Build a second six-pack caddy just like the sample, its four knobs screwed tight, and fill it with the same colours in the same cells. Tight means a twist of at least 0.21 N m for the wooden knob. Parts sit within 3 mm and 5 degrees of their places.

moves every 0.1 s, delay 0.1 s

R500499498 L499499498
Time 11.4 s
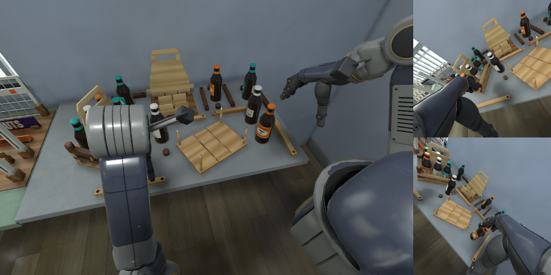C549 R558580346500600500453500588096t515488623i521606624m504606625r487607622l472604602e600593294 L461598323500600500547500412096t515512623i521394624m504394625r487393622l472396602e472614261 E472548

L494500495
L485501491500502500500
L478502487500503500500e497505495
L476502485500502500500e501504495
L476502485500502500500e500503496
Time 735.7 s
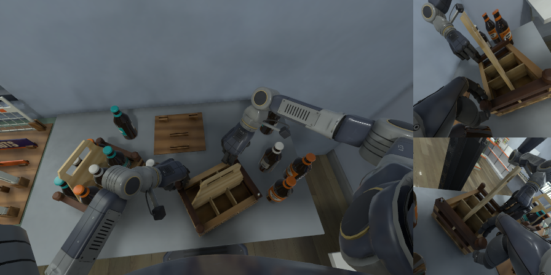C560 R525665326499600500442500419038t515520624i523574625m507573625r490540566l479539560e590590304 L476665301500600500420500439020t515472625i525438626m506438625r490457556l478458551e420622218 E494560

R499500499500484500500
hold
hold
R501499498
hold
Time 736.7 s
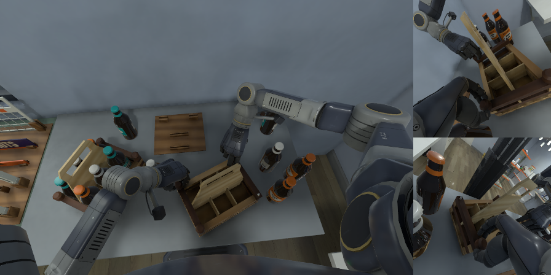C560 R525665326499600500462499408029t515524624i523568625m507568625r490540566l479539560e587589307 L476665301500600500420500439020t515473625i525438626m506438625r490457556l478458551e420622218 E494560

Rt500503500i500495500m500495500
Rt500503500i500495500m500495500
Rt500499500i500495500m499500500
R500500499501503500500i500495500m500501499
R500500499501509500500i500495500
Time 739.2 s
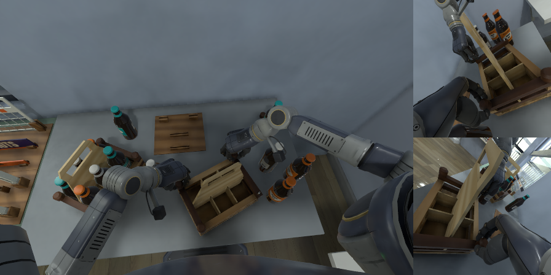C560 R524666326499600500400499493012t516532624i523554624m503564626r490543556l478542551e606596281 L476665301501600500420500439019t515471624i524437626m506437625r490457556l478458551e420623218 E494560

R502500500500516500500
R502500500500515500500e505500491
R502500500500515499500
R503500500500516498500t499528488m503477489
R503500500500516499500
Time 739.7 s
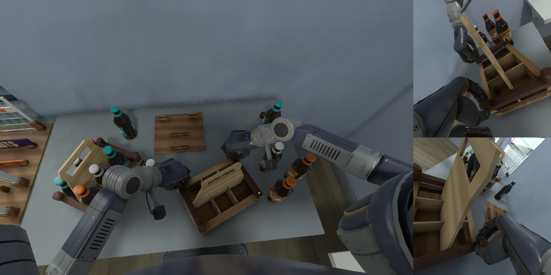C560 R524665326499600500403499525012t516532623i523554624m502564626r490543556l478542551e608597273 L476665301501600500420501439019t515471624i524436626m506436625r490457556l478458551e420623218 E494560

R502500500500515499500
R502500499500515499500i498490496m498479490
R502500500501515499500
R502500501501512499500t506528488i498493497m495475488
R503500501500506499500
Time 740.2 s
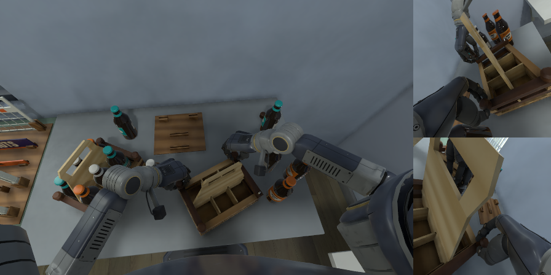C560 R524665326499600501413499549012t510532623i523551624m510567626r490543556l478542551e607601266 L476665301501600500420501439019t515470624i524436626m506436625r490457556l478458551e420623218 E494560

Rt509528488i498494497m495474487
R503500501
hold
hold
R500499498500500500500t499526489i498490496m505477488
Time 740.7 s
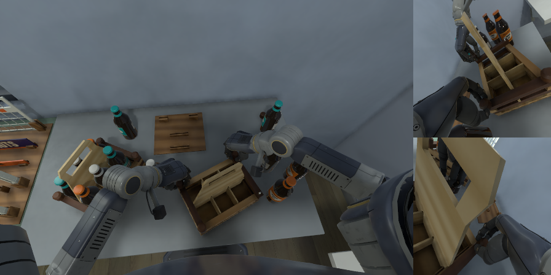C560 R524665326499600501415499553010t518534623i523554624m500563625r490543556l478542551e607603264 L476665301501600500420501440019t515470624i524436626m506436625r490457556l478458551e421623218 E494560

hold
Rt496526489
Ri497491496m499478489
hold
Ri497494497
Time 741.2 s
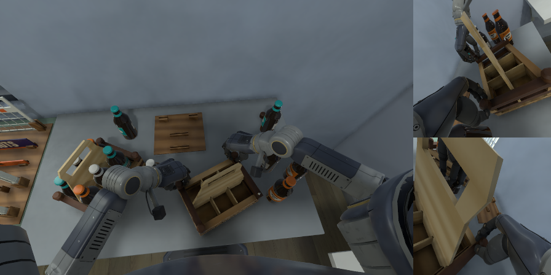C560 R524665325498600500416498554011t515533623i524552624m507566626r490543556l478542551e606603264 L476665301501600500420500439019t515470624i524436626m506436625r490457556l478458551e420623218 E494560

Rt502527488m499474486
R500499499500500500500
hold
hold
hold
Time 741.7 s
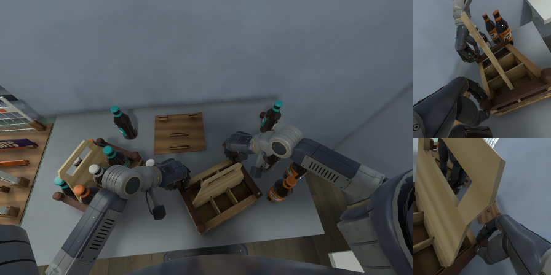C560 R523665325498600500416498553011t515533623i522552624m503565626r490543556l478542551e606603264 L476665301501600500420500439019t515470624i524436626m506436625r490457556l478458551e420623218 E494560

R500499499
Rt501527488m502474486
Lt501487496i498515495m500507498
hold
Rt500523491i499495498m499480490
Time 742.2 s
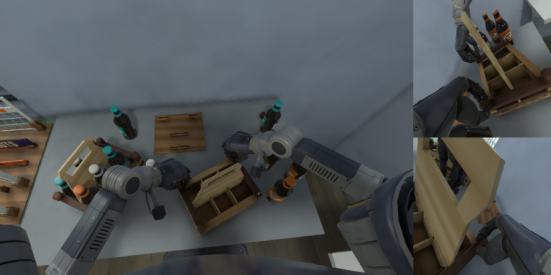C560 R523665325498600500416498553012t514532623i523552624m507566626r490543556l478542551e606603264 L476665301501600500420500439019t515471624i525437626m506437625r490457556l478458551e420623218 E494560

Rt501510497i500498499m499491497
R500499499t501500500i500501500m499500500
Rt501498500i500502500m500501500
Rt501497500i500503500m500502500
Rt501496500i500504500m500502499
Rt501490501i500516501m500508499r500500503l500499503
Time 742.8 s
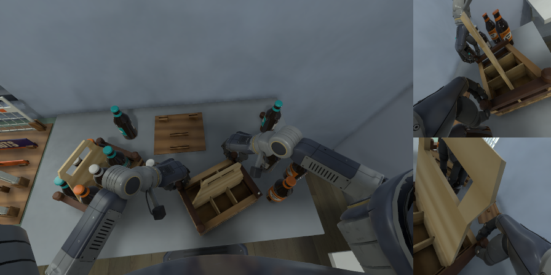C560 R523665325498600500415498553017t514530623i523555624m506569626r490543556l478542551e606603264 L476665301500600500421500439019t515471624i525437626m506437625r490457556l478458551e420623218 E494560

Ri500520501m500509499r500499504
Ri500520500m500505499r500498507l501498506
Ri500508500m500498500l500499504 Lt501484496m500505498
R499500498500499500500i500499500m500496500r499500503l500500503
R501501499500486498500i500496501r500500502l500500502
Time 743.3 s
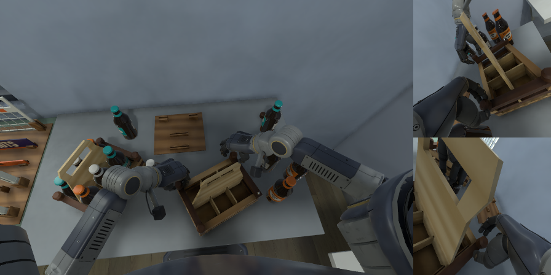C560 R523665325498600500416499553041t515521624i523577625m506577625r490541563l479540556e606603264 L476665301500600500421500439019t515472624i525438626m506438625r490457556l478458551e420622218 E494560

R504501500500470498500r500500502e509472539
R504500502500461499500e502475541
R502499502500457500500r500500502l500500501
R499499499500454501500
R499498498500454501500l501499501
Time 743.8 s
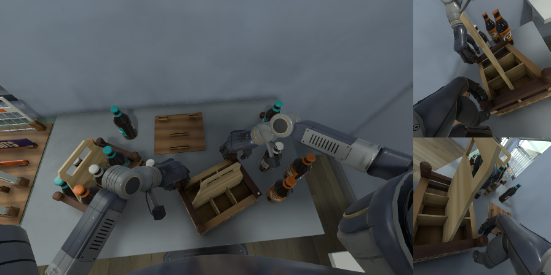C560 R525666326501600500400501493038t515520624i523573626m506574625r490541566l478540559e605593284 L476665301500600500421500439019t515472625i525438626m506438625r490457556l478458551e420622218 E494560

R499498499500454501500e476493539
R499499499500454500500e472490541
R499500499500454500500e468490539
R500500499500454500500e466489535
R500500499500465500500e473491525
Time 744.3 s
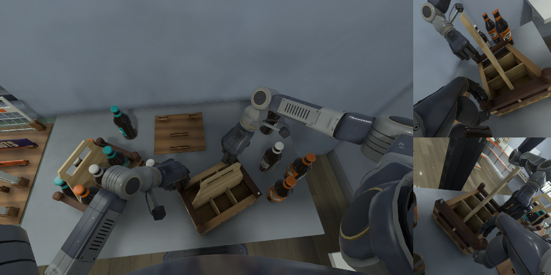C560 R525665326499600500442500419038t515520624i523573626m506574625r490541566l479539559e590588305 L476665301500600500421500439019t515472625i525438626m506438625r490457556l478458551e420622218 E494560

R500500499500484500500
hold
hold
R500499499501500500500
R500499499
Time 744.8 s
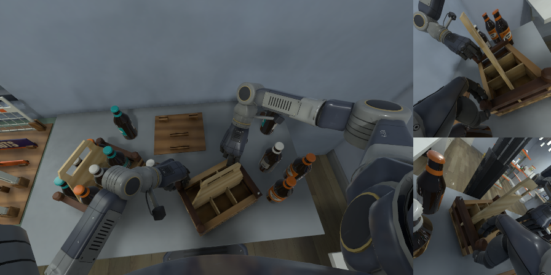C560 R525665326499600500462499408038t515520624i523573626m506574625r490541566l479539559e587587308 L476665301500600500421500439019t515472625i525438626m506438625r490457556l478458551e420622218 E494560

hold
Rt500504500i500494500m500495500
hold
Rt500504500i500494500m500495500
Rt500504500i500494500m500495500
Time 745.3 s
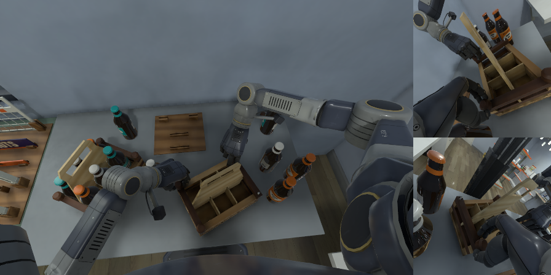C560 R525665326499600500462500408031t515523624i523568626m506569625r490541566l479539559e587587308 L476665301500600500421500439019t515472625i525438626m506438625r490457556l478458551e420622218 E494560

Rt500504500i500494500m500495500
Rt500504500i500494500m500495500
Rt500499500i500494500m500495500
Ri500494500m500495500
R500500499500503500500i500494500m500500499
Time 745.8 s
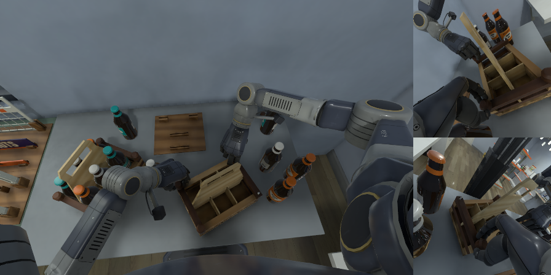C560 R525665326499600500462500408021t515524625i524558626m506563626r490541566l479539559e587587308 L476665301500600500421500439019t515472625i525438626m506438625r490457556l478458551e420622218 E494560

R500500499500510500500i500494500
R500500499500514500500t500502500i500495500m500499500
R500499499500515500500t501513497i499494497m500492498r500500498l500500499 Lt502484495
R500499499500515500500t502523494i497490495m500488496r500500497l500500497
R500499499500515500500t502523493i497490495m499487495e511502490
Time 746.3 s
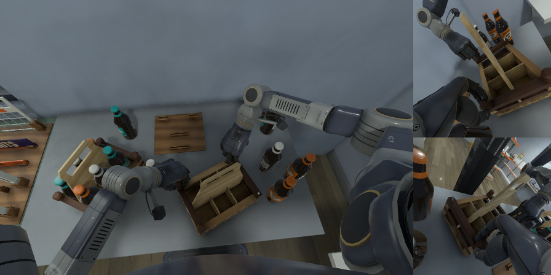C560 R525665326499600500444500417016t515527624i524553625m506562626r490541565l479539559e591589304 L476665301500600500421500439019t515472625i525438626m506438625r490457556l478458551e420622218 E494560

R500499499500516500500t502523493m499486494r500500497l501500497e511501490
R500499499501516500500t503523492i498491496m499485493r500500497l501501497e511502489
R500500499501515500500m500484493
R500500499500515500500r500500497l500500498
R500499499500515500500t503525491i498490496m500482492l500500498
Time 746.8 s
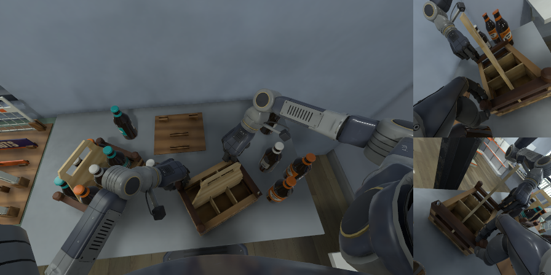C560 R525665326499600500420500440013t515529624i523551624m506563626r490541561l479540554e598591296 L476665301500600500421500439019t515472624i525438626m506438625r490457556l478458551e420622218 E494560

R500499499500515500500t503528489i498489495m499480491r500500497
R501499500500515500500t504531487i497488494m498479489l500501498
R501499499500515500500i497489495m498478489r499501498e509500489
R500499500501516500500i497492497
R501499500501516499500t502529488m503478489l500501499
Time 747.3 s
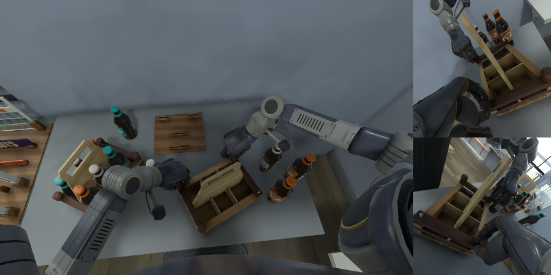C560 R524665326499600500407499462010t516531623i523548623m503563626r490541557l479540552e602592291 L476665301501600500421500439019t515472624i525438626m506438625r490457556l478458551e420622218 E494560

R501499499500515499500i497492496r500501499
R501500500500515500500
R501500500500515500500m499475488r500501499l500501500
R502499500500515499500i499494497r500501499e507498490
R502499500501516499500m498476488e507497491
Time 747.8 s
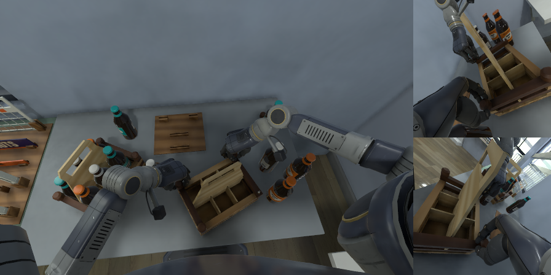C560 R524665326499600500400499490005t516535623i521545622m509564626r490542556l478542551e606594283 L476665301501600500421501439019t516471624i525437626m506438625r490457556l478458551e420623218 E494560

R502500500501516499500t502525489i498491496m494473486e506498491
R502500500500515499500m493472486
R502500501500515499500
R503500501501513499500t502524490m498473486 Lt501486497i496515495m500507497
R504500501501509499500
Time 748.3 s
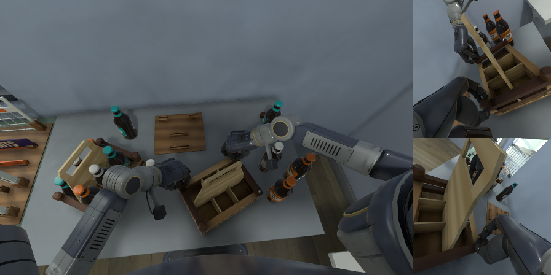C560 R524665325499600500402499518002t516535623i521541621m507564626r490543556l478542551e609594278 L476665301501600500421501439019t516470624i525436626m506437625r490457556l478458551e421623218 E494560

R504500501500507499500
R504500502500506499500
R504501501501505498500
R504501501501505498500
R504500501500506499500t500523490m501473486
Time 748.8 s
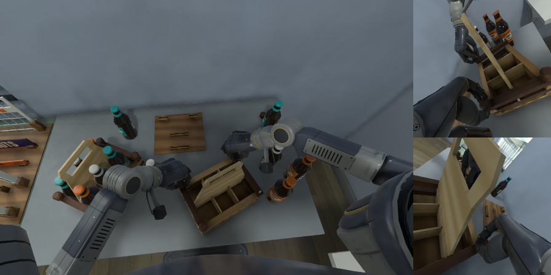C560 R524665325499600501404499529001t516536623i521541621m504564626r490543556l478542551e609595275 L476665301501600500420501439019t515470625i524435626m506436626r490457556l478458551e421623218 E494560

R504500501500506499500
R504501501500505499500e501499499
R504501501500505498500
R504501501500505498500
R504500501501506499500
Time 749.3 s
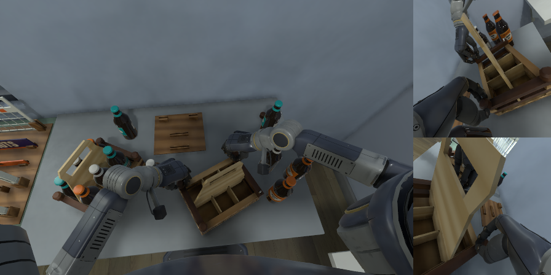C560 R524665325499600500408499539002t516536623i521541621m506564626r490543556l478542551e609595273 L477665301501600500420501440019t515469625i524435626m506436626r490457556l478458551e421623218 E494560

R505500500501508499500
R505500500500512498500
R504500501500511498500t499522490m499473485
R504500501500506498500
hold
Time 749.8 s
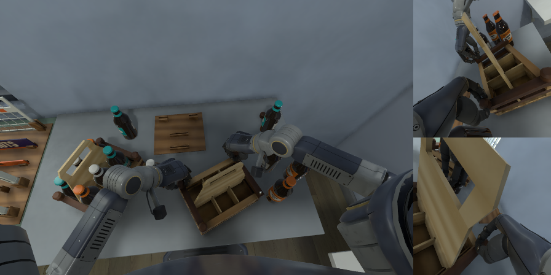C560 R523665325499600500415499553002t516536623i521541621m506564626r490543556l478542551e608600267 L477664301501600500420501440019t515469624i524435626m506436626r490457556l478458551e421623218 E494560

hold
R500499499500500500500
hold
hold
hold
R499499499500500500500
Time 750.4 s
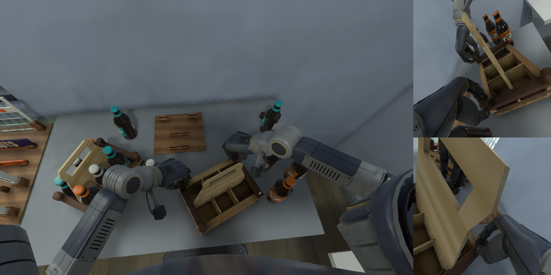C560 R523665325498600500415498553002t516535623i521540621m506562626r490543556l478542551e608601267 L476664301501600500420501440019t515469625i524435626m506436625r490457556l478458551e420623218 E494560

hold
Rt499525490m499473485
hold
R500499499500500500500
hold
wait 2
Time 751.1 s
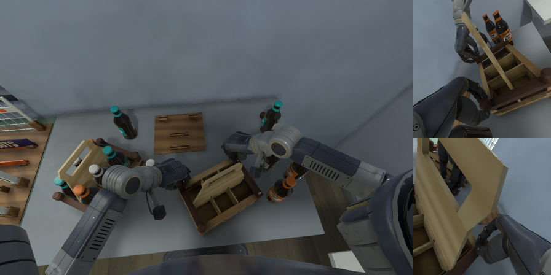C560 R522665325497600500416498554003t515533624i520540621m505562627r490543556l478542551e607601266 L476665301501600500420501440019t515470625i524436626m506437625r490457556l478458551e420623218 E494560

hold
Rt499515495i499497499m499485493
Rt500501500i500499500m500498500
Rt500499500i500501500m500501500
Rt500498499i501503500m501502499
Rt499497500i501505500m500502499
Rt499493500i502514502m500505499r500499502l500499501
Rt499485501i504531504m500513499r500499504l500498504
Rt500489501i502535503m500514498l501497504 Lt502488496i498513495m500506497
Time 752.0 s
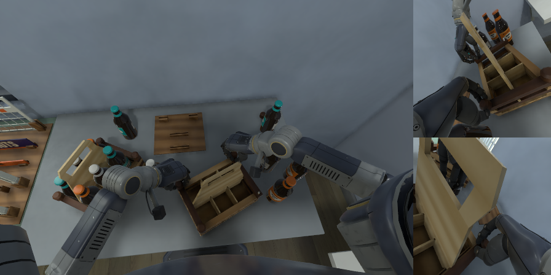C560 R523665325498600500416498554023t515525624i523556623m506571626r490542558l478541552e608601266 L476665301500600500420500439019t515471625i524437626m506437625r490457556l478458551e420623218 E494560

R499500499i500528501m500508499r500499506l501499505 Lt501490497i498511496m500504498
Rt500498500i499507501m500499500
Ri500497501m500496500r500499505l500500503 Li498510497
Rr500500502
Rm500498500r500500502l500500502
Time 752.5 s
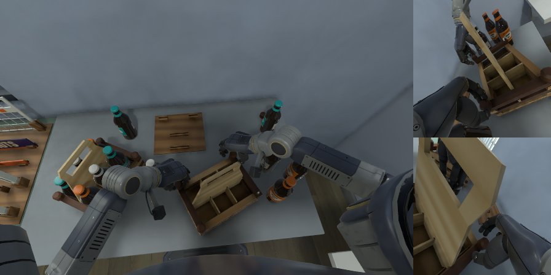C560 R522665325498600500416498553043t515518624i523576625m506576625r490540565l479539558e607601267 L476665301500600500420500439020t515472625i524437626m506438625r490457556l478458551e420623218 E494560

hold
Rl500500501
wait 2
R507500507501500496500t500502500m500499500
R513501513501497495500t500509499i500496500m500496499r500500499l501500499
R509501509500482497500t500503500i500499500m500499500r500499500l501500500
R503500502500467498500t500499500i500499500e504472538
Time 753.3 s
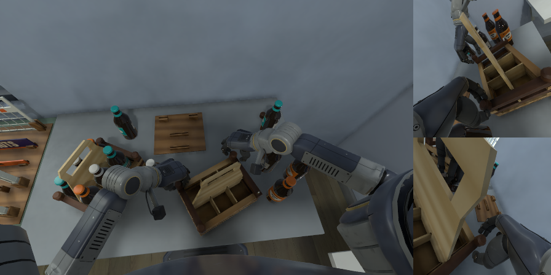C560 R526665329502600500413502549036t515523624i524574625m506573625r490541566l479539559e609596274 L476665301500600500420500439020t515472625i524437626m506438625r490457556l478458551e420623218 E494560

R501499500500459499500t500497501i500499500m500501501r500500501l500500501e496482534
R500499499500455501500e488493531
R498499498500454501500i500497500e482497532
R498499498500454501500e477497535
R499499498500454500500i500497500e474495537
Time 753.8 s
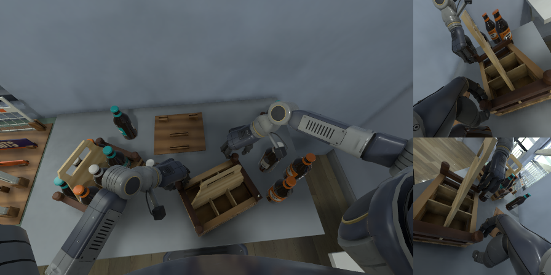C560 R526665329502600502402502480039t515520625i524575626m506574626r490540567l479539560e605591288 L476665301500600500420500439020t514472625i524438626m506437625r490457556l478458551e420622218 E494560

R500500499500454500500e471493537 Lt503488497
R501500499500454500500i500496500e468491535 Lt503486496i498512496m499505498
R502499499500455500500i500495499e467490531 Lt504485496i497513496m499507498
R503500499501469499500i500493499e477493520 Li497514495m500508497
R503500500501488499500i501491499 Lm500508497
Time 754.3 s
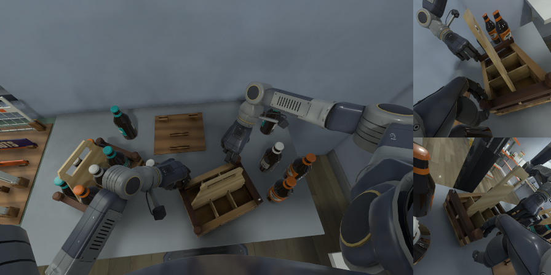C560 R525665328498600502457501410041t515520625i523579626m506574626r490540567l479539560e587586308 L476665301501600500420501440019t514470624i525436626m506436625r490457556l478458551e421623218 E494560

Ri501490499
Ri500491498
Ri499494498
Rm501499499
R500500496500500499500m501498499
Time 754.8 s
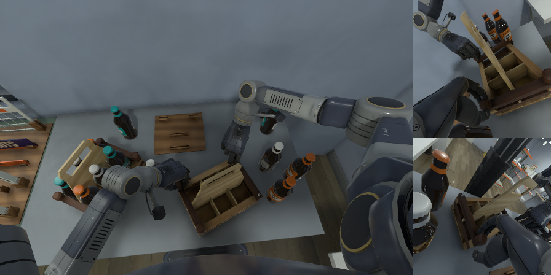C560 R526665329498600502462501408037t515520625i524570624m506575626r490540567l479539560e587586309 L476665301500600500420500439019t515471624i525437626m506437625r490457556l478458551e420622218 E494560

R499500492499500498500i499498500 Lt503487497i497513496m500505498
R498500492498500498500i500501501 Lt502490497i497511496m500503498
Ri500504501
Ri500505501 Lt502489497
Li498510497m500503499
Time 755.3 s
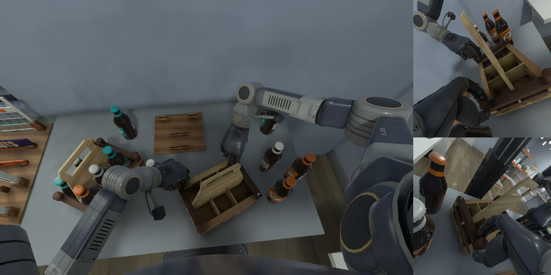C560 R525665326501600500462500407036t515520625i524570625m507573625r490540567l479539560e586586309 L476665301500600500420500439020t515472624i524437626m506438625r490457556l478458551e420622218 E494560

Rt500504499i500498500m500498500
R499499500t500507499i500495500m500496500
R497499500t500506500m500496500
R497500500i500495500m500496500
R498500499t500503500i500495500m500496500
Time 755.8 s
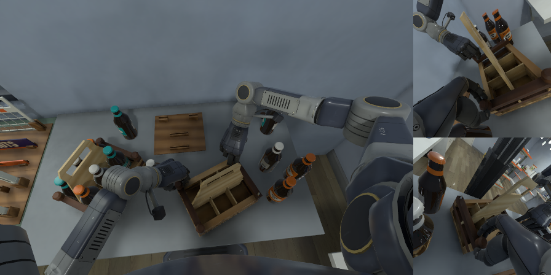C560 R525665327501600500462500407027t515526624i523568625m507569625r490540567l479539560e586586309 L476665301500600500420500439020t515472624i524437626m506437625r490457556l478458551e420622218 E494560

Rt500504500i500495500m500496500
Rt500502500i500495500m500496500
Rt500501500i500499500m499500500
Rt500507498i500498499m500498499r500500499l500500499
Rt501514496i499495498m500495498r500500497l500500497
R500499499500501500500t501518494i499492497m500492497
R500499499500506500500r500500497l501500497
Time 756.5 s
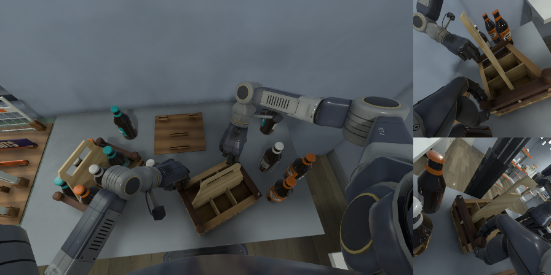C560 R525665327501600500462500407020t515529624i524563625m507566625r490540565l479539558e586586309 L476665301500600500420500439020t515472624i524437626m506437625r490457556l478458551e420622218 E494560

R499499499500511500500i499492498m499491497r500500497l501501498
R500499499501514500500r500500497l501501498e511501492
R500499499501515500500r500500497l500500498e512501491
R500499499500516500500r500500497l500500498e512503490
R500500499500516500500e511503489
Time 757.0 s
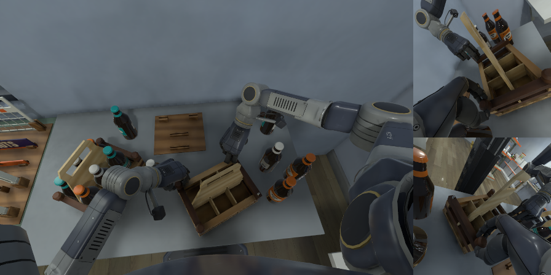C560 R525665327501600500445501417019t515530624i524562625m506566625r490540561l479540555e590587306 L476665301500600500420500439020t515472624i524437626m506438625r490457556l478458551e420622218 E494560

R500500499500515500500t502516496r500501497l500500498e511503489
R500500499500515500500e511503489
R500499499501515500500
R500499499501515500500t502516495r499501499l500501499
R500499499500515500500
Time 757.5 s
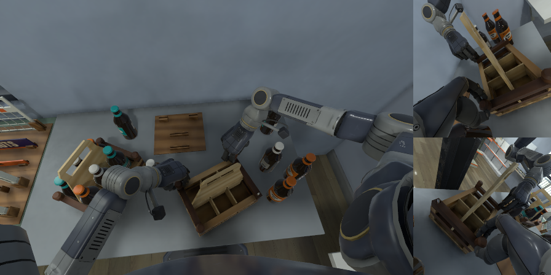C560 R524665327501600500421501439019t515530624i524562625m506566625r490541557l479540552e597589298 L476665301500600500420500439020t515472624i524437626m506437625r490457556l478458551e420622218 E494560

R500499499500515500500
R500499499500515500500r500501499l500501499
R500499499500516500500e509500488
R500499500501516500500e509499489
R500499500501515500500e509500489
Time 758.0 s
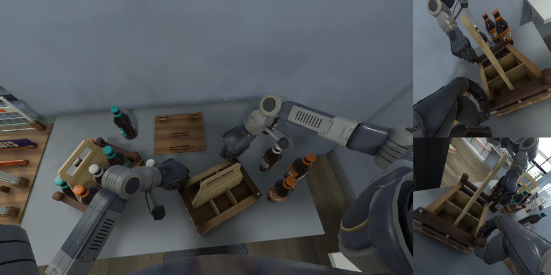C560 R524665327501600499408500462019t515530624i524562625m506566625r490542556l478542551e601591292 L476665301500600500420500439020t515472624i524437626m506437625r490457556l478458551e420622218 E494560

R501500499500515500500
R501499499500515500500 Lt501489498i499510497
R501499499500515500500
R500500499500515500500
R500500499500515500500 Lt501488497
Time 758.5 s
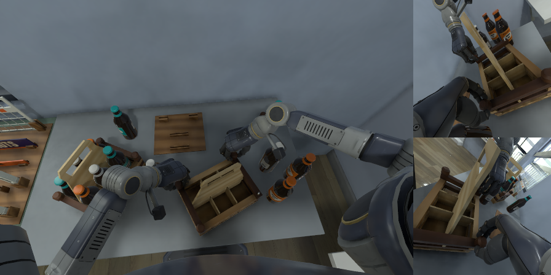C560 R524665327500600499400500493019t515530624i524562625m506566625r490542556l478542551e606592284 L476665301500600500420500439020t515472625i525437626m506437625r490457556l478458551e420623218 E494560

R500499499500515500500e506497492 Lt501489497
R500499499501515500500 Lt501488497
R501500499501515499500 Lt501489497
R501500499500515499500i498492497m500490496r500501500 Li498511496m500504498
R501500499500516500500 Lt502487496i498512496m500505498
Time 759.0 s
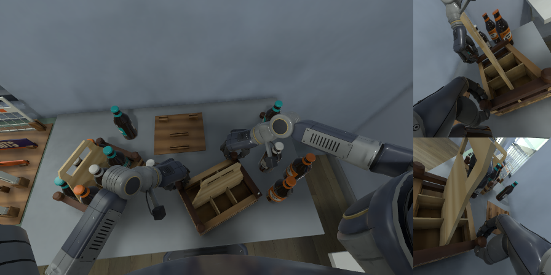C560 R524666327500600500402500518019t515531624i524562625m506566625r490542556l478542551e609591281 L476665301500600500420500439020t515471625i525437626m506437625r490457556l478458551e420623218 E494560

R500499499500516500500 Lt502485496i497513496m500506498
R500499499500515499500
R500500500500515499500
R501500500500515500500 Lt502487497
R501499499500510500500 Lt502485496i498514495m500507497
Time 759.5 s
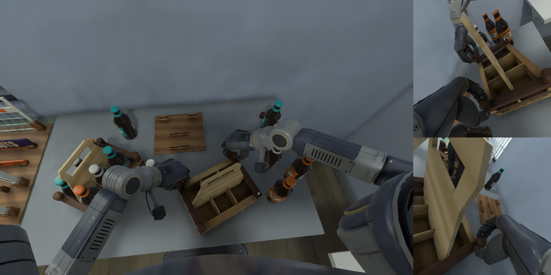C560 R524666327500600499411501546019t516530624i524562625m506566625r490543556l478542551e609595274 L476665301500600500420500439019t515471624i524437626m505437625r490457556l478458551e420623218 E494560

Re500502498
hold
hold
Rt500513496i498492498m500492497
Rt500505499i499497499m500497499
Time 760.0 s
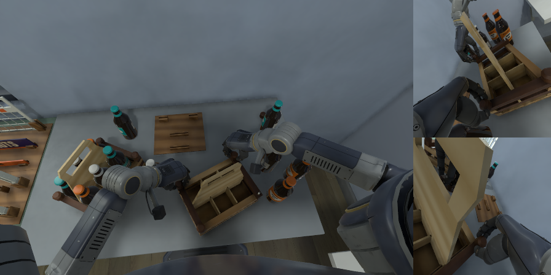C560 R524665327500600499416501554020t516530624i524563625m506566625r490543556l478542551e609597271 L476665301501600500420500439019t515471625i525437626m505437625r490457556l478458551e420623218 E494560

Rt500499500i500501500m500501500
Rt500498500i500502500m500502500
Rt500497500i500503500m500503500
Rt500496500i500503500m500503500
Rt500493500i500508500m500506500r500499504l500499503
Ri499508500m500504500 Lt501489497i497511496m500504498
Rt499496500r500498507l501498506 Lt501490497
